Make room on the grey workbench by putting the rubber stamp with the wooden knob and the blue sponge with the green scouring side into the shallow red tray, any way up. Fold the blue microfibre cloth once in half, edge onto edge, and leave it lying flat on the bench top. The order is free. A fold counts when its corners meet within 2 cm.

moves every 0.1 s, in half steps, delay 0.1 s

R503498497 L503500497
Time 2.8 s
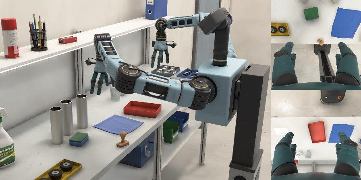C519 R533629753500600500454500411112t519434631i519566631m481566631r481434631e609568737 L461633652499600500546501589112t519566631i519434631m481434631r481566631e492602586

R504498499
R511494503497502503500
R523488509494504506500 L501498499
R538480516487506510500e541508510
R555474522480506514500e563516513
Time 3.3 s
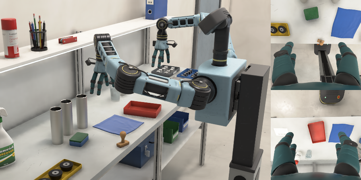C519 R535628754498600498453497412112t519434631i519566631m481566631r481434631e610568737 L461633652500600500546501589112t519566631i519434631m481434631r481566631e492602586

R570472523474506520500e582526518
R580472519466504525500e599542524
R585476509457500531500e607560527
R582484495447494538500e610582529
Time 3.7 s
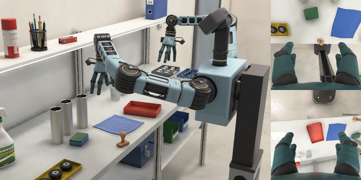C519 R545624757487598484451480415112t519434631i519566631m481566631r481434631e622572740 L461633652500600500546501589112t519566631i519434631m481434631r481566631e492602586

R572490474440484545500e603606534
R554494450436472552500e587628538
R535492424433456557500e560644542
R514494400434442562500e528658546
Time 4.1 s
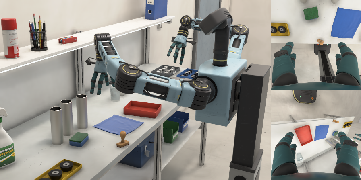C519 R555622753468583455467445423112t519434631i519566631m481566631r481434631e640586744 L461633652499600500546501589112t519566631i519434631m481434631r481566631e492602586

R497530394441434552500e491660548
R474584402460434536500e453654546
R443620419487434530500e412646547 Le500502503
R405622431514438531500e376628543
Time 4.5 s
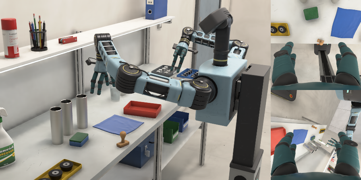C519 R555625740466558426503422437112t519434631i519566631m481566631r481434631e642609751 L461633652499600500546501589112t519566631i519434631m481434631r481566631e492602586

R372602432535438539500e348598534
R351576422552436542500e324554524
R347556415563434542500e317516511
R352536412572434539500e325480498
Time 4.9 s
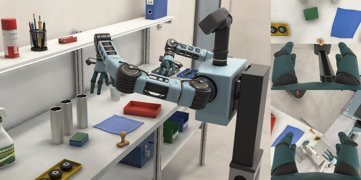C519 R536644729483564425542435436112t519434631i519566631m481566631r481434631e622626757 L461633652499600499546501589112t519566631i519434631m481434631r481566631e492602586

R365520419577436536500e338454486
R381506429579440535500e352438474
R397494444577446531500e374428466 Le500500503
R414486458572454528500e397428464
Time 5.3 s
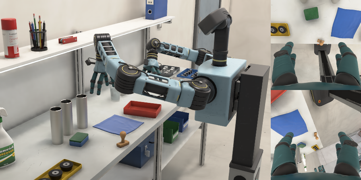C519 R515649717492586449573470438112t519434631i519566631m481566631r481434631e596623756 L461633652499600499546501589112t519566631i519434631m481434631r481566631e492602586

R430482471563462525500e420428464
R445482481552472519500e441442468
R461484488539480515500e458456474
R477488494
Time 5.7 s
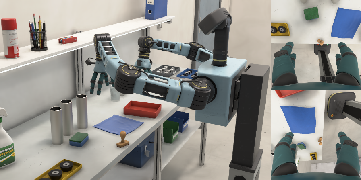C519 R504647713489597477587498450112t519434631i519566631m481566631r481434631e582612750 L461633652499600500546501589112t519566631i519434631m481434631r481566631e492602586

R490494498514494506500
R497496500
hold
hold
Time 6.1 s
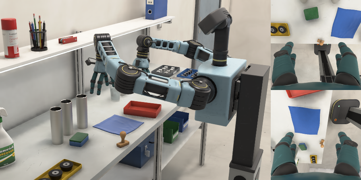C519 R502646713487598484588504454112t519434631i519566631m481566631r481434631e579609748 L461633652499600500546501589112t519566631i519434631m481434631r481566631e492602586

hold
hold
hold
R506498497
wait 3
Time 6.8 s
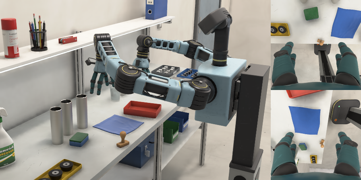C519 R502646713487598485588505454112t519434631i519566631m481566631r481434631e580609748 L461633652499600500546501589112t519566631i519434631m481434631r481566631e492602586

hold
R497512477t500511500i500489500m500489500r500511500 L490518501501498504500
R492526455t500512500i500488500m500488500r500512500 L476540504503496506500
R484544421t500511500i500489500m500489500r500511500 L456570509504492510500
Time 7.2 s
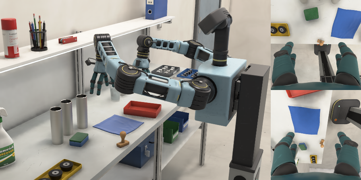C519 R502646712487598485588505453105t519440632i519561632m481561632r481439632e580609748 L460634652499600500546501589112t519566631i519434631m481434631r481566631e492602586

R474556394t500511499i500490499m500490499r500510499 L442592512507490513500
R469564377t500511500i500489500m500489500r500511500 L432608516508488517500
R463568368t500511500i500489500m500489500r500511500 L428616518507488518500
R463570365499500501500t500512500i500488500m500488500r500512500 L426618519508488520500
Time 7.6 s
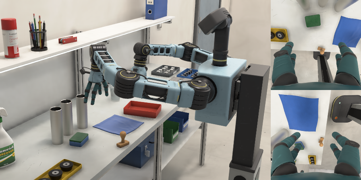C519 R498655697487598485588505453078t519454631i519548631m481548631r481452631e572611744 L451648654493600502541501591112t519566631i519434631m481434631r481566631e491607586

R465570367t500505500i500490500m500490500r500510500 L428618520508488520500
R466574362t500505500i500496500m500496500r500504500 L429614519508488523500
R468574361t500501500r500500499 L432610516510486524500
R470574367t500508499i500490499m500491499r500509499 L436606515508488523500
